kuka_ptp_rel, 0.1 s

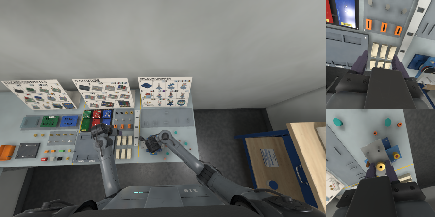R joints -1 -1 -46 91 -73 -92 -137, 213 55 145, 0 0 -100, -97 25 0, 31. L joints -18 -7 21 110 -1 -91 -21, 299 349 155, 0 0 -100, 0 -100 0, 71. Torso joints 726. Base. Camera 212 -2 980, 31 -1 -95, -3 -100 0

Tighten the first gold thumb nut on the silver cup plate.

R: GRIP(11.8)
